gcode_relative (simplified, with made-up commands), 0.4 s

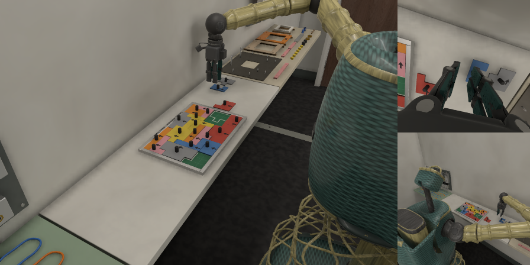R 648 -379 75, 0 1 -100, -12 -99 -1, 28. Camera 242 836 657, 30 -76 -57, -93 -37 1

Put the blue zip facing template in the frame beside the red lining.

G91 G1 X3.6 Y-26.7 Z-18.6
